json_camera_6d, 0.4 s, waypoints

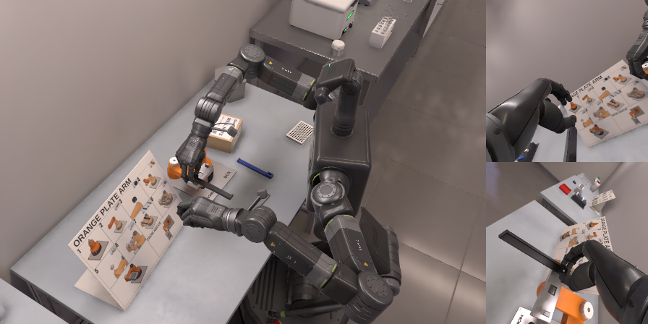R -161 43 1573, -7 71 70, -50 58 -64, 14, tips 15 34 124, 23 63 125, 6 63 125, -10 43 56, -22 42 50. L -138 152 1292, -54 41 73, 74 64 19, 30, tips 15 -24 124, 24 -69 126, 6 -69 125, -10 -40 66, -22 -40 59. Base. Camera 1423, 7 -68 -73
{"right": {"position": [-0.161, 0.043, 1.573], "rotation": [0.862, 0.395, -0.317, -0.502, 0.580, -0.641], "gripper": 0.014, "thumb": [0.015, 0.034, 0.124], "index": [0.023, 0.063, 0.125], "middle": [0.006, 0.063, 0.125], "ring": [-0.010, 0.043, 0.056], "little": [-0.022, 0.042, 0.050]}, "left": {"position": [-0.138, 0.152, 1.292], "rotation": [0.392, -0.651, 0.650, 0.742, 0.641, 0.195], "gripper": 0.030, "thumb": [0.015, -0.024, 0.124], "index": [0.024, -0.069, 0.126], "middle": [0.006, -0.069, 0.125], "ring": [-0.010, -0.040, 0.066], "little": [-0.022, -0.040, 0.059]}, "base": [0.000, 0.000, 0.000]}

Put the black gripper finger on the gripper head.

{"right": {"position": [-0.161, 0.047, 1.578], "rotation": [0.867, 0.386, -0.316, -0.494, 0.578, -0.649], "gripper": 0.000, "thumb": [0.017, 0.065, 0.110], "index": [0.021, 0.047, 0.119], "middle": [0.005, 0.046, 0.117], "ring": [-0.011, 0.044, 0.055], "little": [-0.022, 0.042, 0.050]}, "left": {"position": [-0.138, 0.152, 1.292], "rotation": [0.392, -0.651, 0.651, 0.742, 0.642, 0.195], "gripper": 0.030, "thumb": [0.015, -0.024, 0.125], "index": [0.024, -0.069, 0.126], "middle": [0.006, -0.069, 0.125], "ring": [-0.010, -0.040, 0.066], "little": [-0.022, -0.040, 0.059]}, "base": [0.000, 0.000, 0.000]}
